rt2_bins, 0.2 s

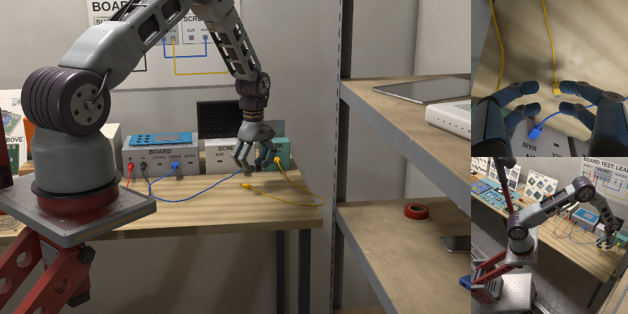R 837 79 865, 1 0 -100, -98 18 -1, 27, tips 19 -22 131, 18 22 130, -18 22 130, -18 -22 130. Base. Camera -303 -957 1437, 68 66 -33, 69 -72 -3

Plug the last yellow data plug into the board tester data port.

0 120 127 126 128 128 137 199 128 128 128 128 128 128 128 128 128 128 128 128 128 128 128
